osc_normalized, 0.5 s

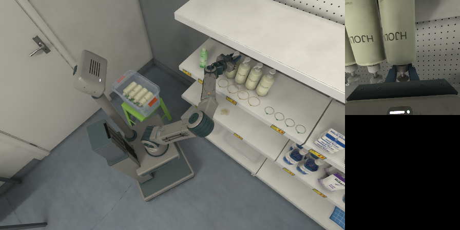R 720 157 1059, 97 24 -11, -24 97 0, 28. Base. Camera 83 -446 1890, 13 45 -88, 90 -43 -9

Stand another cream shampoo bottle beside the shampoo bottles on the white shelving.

[-0.001, -0.019, 0.002, 0.008, 0.000, -0.494, 1.00, 0.000, 0.000, 0.000]
